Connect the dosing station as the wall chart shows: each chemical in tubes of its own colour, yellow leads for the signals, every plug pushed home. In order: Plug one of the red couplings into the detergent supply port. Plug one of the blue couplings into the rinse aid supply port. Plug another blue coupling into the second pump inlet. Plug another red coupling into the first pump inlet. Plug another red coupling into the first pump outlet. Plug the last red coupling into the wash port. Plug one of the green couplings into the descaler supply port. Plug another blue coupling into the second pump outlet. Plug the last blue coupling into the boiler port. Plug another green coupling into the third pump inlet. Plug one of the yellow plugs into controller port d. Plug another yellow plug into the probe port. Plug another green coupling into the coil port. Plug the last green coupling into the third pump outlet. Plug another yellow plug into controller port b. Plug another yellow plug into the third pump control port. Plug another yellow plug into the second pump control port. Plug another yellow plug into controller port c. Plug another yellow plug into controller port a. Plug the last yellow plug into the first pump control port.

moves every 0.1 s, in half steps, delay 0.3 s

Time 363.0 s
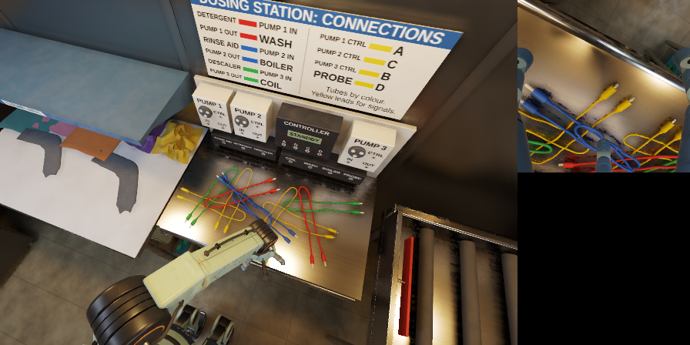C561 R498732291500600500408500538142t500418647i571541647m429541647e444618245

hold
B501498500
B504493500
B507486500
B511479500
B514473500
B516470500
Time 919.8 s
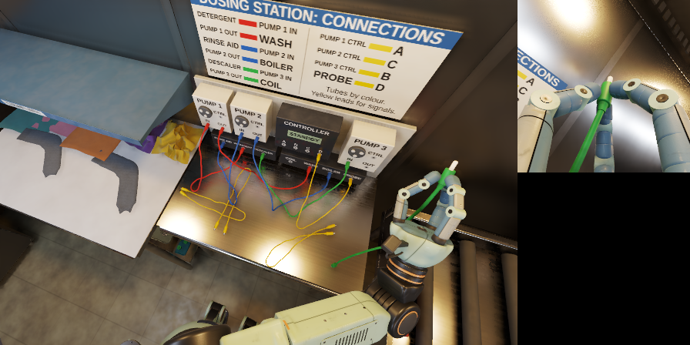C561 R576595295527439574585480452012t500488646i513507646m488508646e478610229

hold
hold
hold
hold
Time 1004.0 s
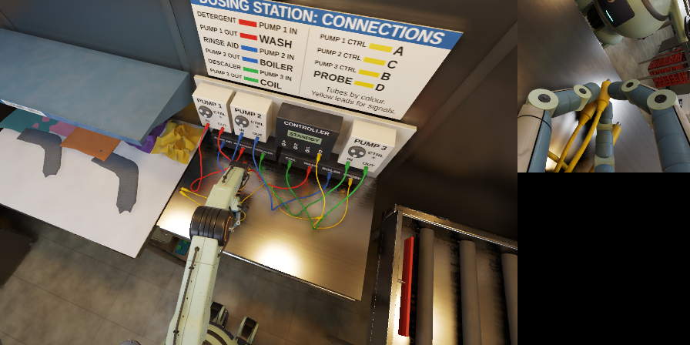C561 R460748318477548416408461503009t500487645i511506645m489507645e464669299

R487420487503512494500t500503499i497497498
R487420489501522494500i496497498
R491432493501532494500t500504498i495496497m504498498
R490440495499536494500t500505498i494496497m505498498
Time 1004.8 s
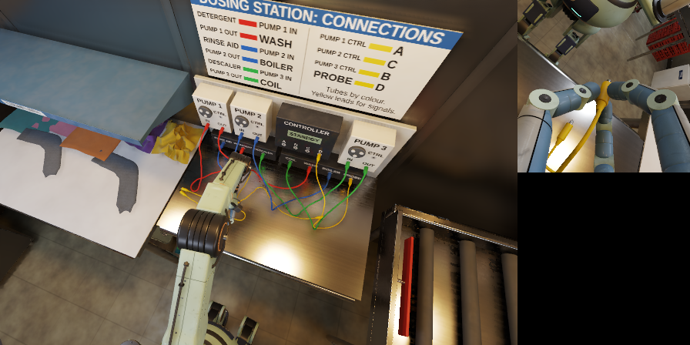C561 R456722314461554425408468524010t500487646i511506645m489507646e465645287

R492444495496538498500
R492444495494538499500
R492446495492536503500
R494448497490536505500
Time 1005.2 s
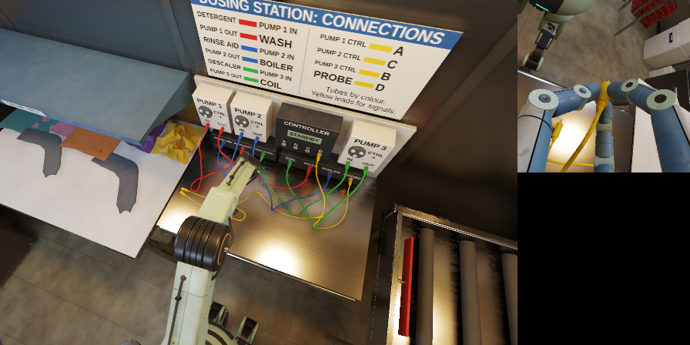C561 R453710313444554437418471549010t500487646i512506645m489507645e468635279

R496450498489536507500
R498452498491536509500
R498454498491536511500
R498454498491534511500
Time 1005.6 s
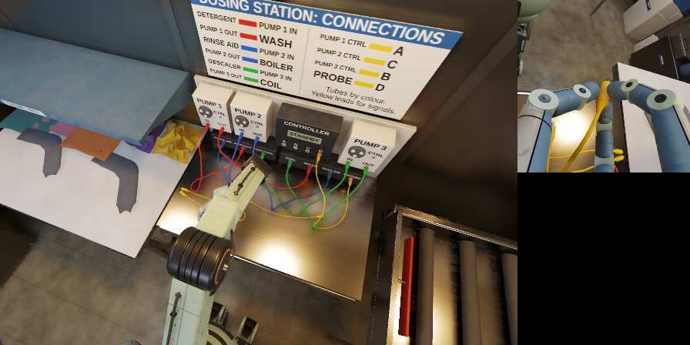C561 R451698313428550453435474572010t500487646i512506645m489507645e469627270

R500452498493534513500
R502450498495534516500
R502448496495534516500
R504446496494534518500
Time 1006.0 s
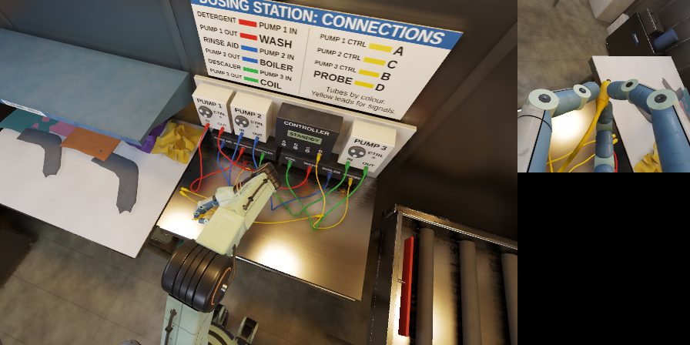C561 R450687313414542471459476588010t500487646i512506645m489507646e470621261

R504444498496532518500
R506448499500530520500
R506450501502532522500
R506450501502532522500
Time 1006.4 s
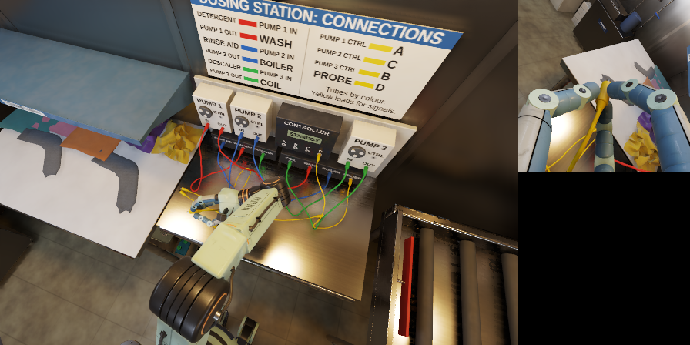C561 R450676313405530494486476596010t500487646i512506645m489507646e470615251

R508448499504530522500
R510446499506528525500
R512444501506528525500
R514442503508528523500
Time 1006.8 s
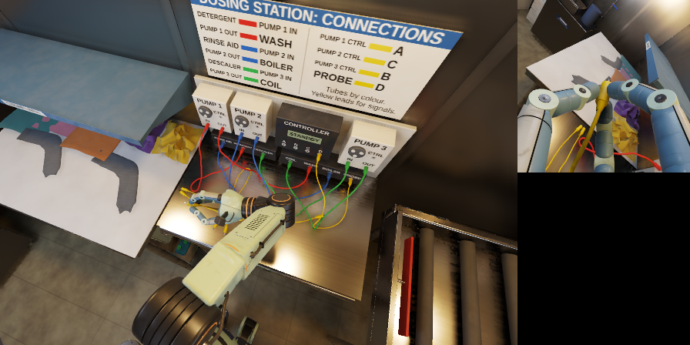C561 R451664314403515517513476596010t500487646i512506645m489507646e467611243

R514436505510528523500
R515434507512526525500t500504498i495497498m502498499
R517432508514526525500t500505498i495497497m503497498
R519426508514526523500i494496497m504497498
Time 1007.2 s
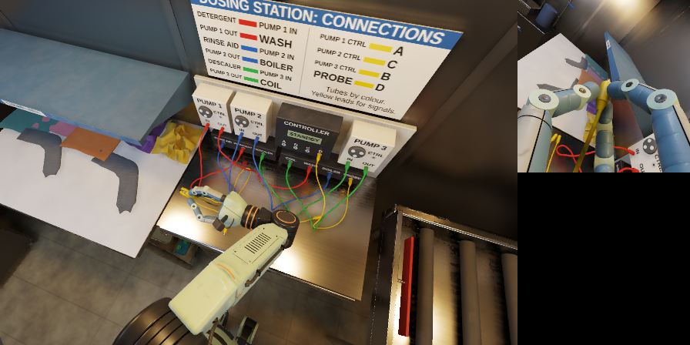C561 R454651315408497539538475589010t500487646i512506645m489507646e462607235

R519424508516524523500
R521420508518524524500
R525416510518522522500
R525412510516520519500
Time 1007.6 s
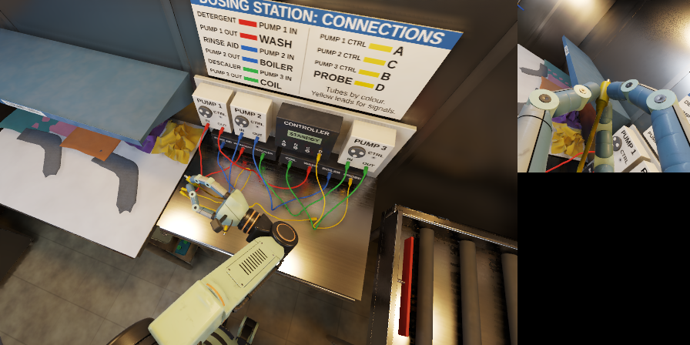C561 R458634317420477555559476577009t500487646i511506645m489507646e457605228

R523410508515518517500
R521412508515516515500
R519418508515514513500
R518430506511510511500
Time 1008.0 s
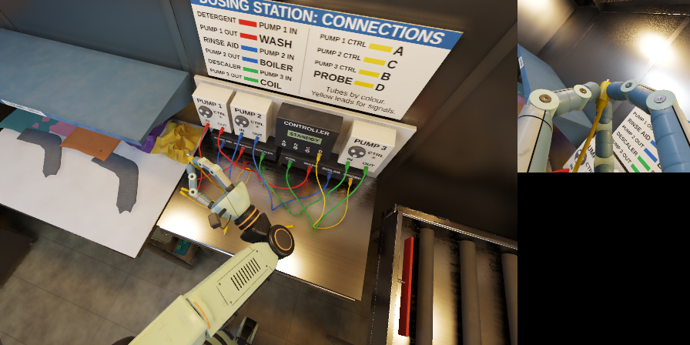C561 R464615319434458562574478563009t500487646i511506645m489507646e452604223

R514444501507506509500
R510458501505504506500
R508470501506504504500i496497498m503498499
R506484501t500503498i497497498m502499499
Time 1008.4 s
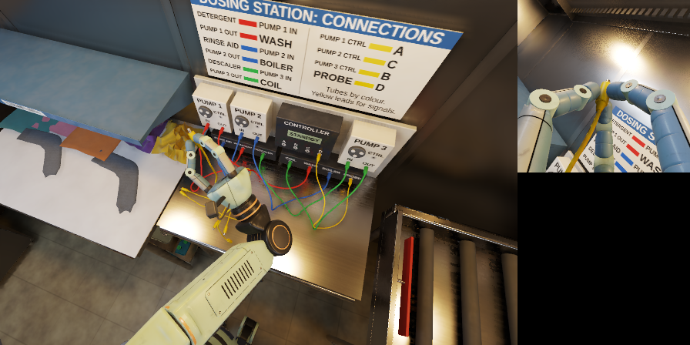C561 R469597320445446563582479554009t500487646i511506645m489507646e449603219

R502496500
hold
hold
hold
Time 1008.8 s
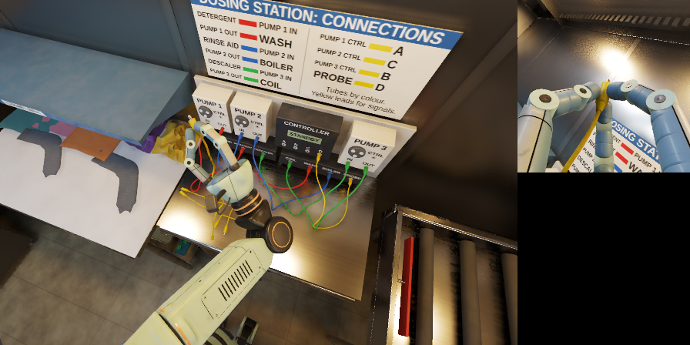C561 R471590321448442563584480551010t500487646i511506645m489507646e448603218

hold
hold
hold
hold
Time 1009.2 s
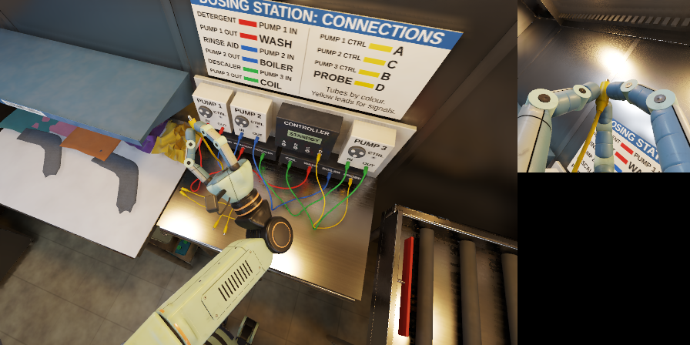C561 R471590321448442563584480551010t500487645i511505645m488507646e448603218

hold
hold
hold
hold
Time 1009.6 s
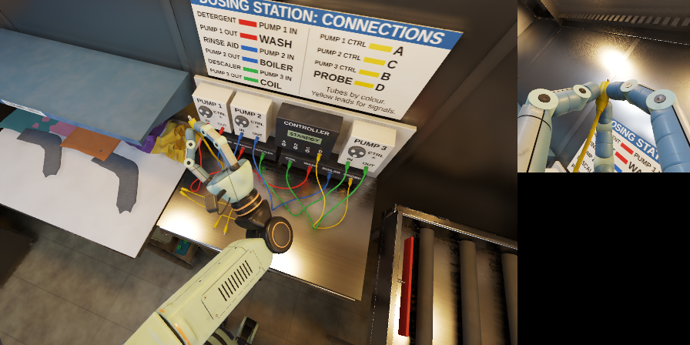C561 R471590321448442563584480551010t500487645i511505645m488507646e448603218

Ri497498499m502498499
hold
hold
hold
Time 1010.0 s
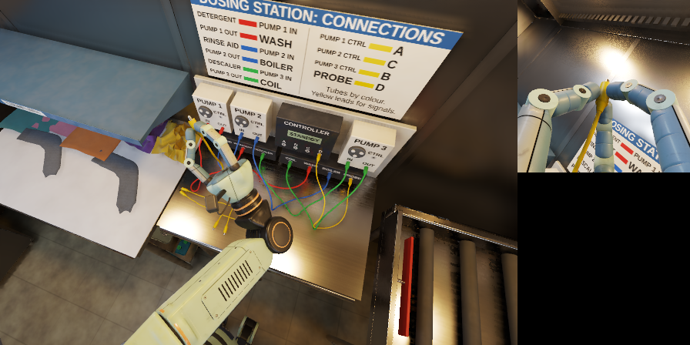C561 R471590321448442563584480551010t500487645i511505645m488507646e448603218

hold
hold
hold
hold
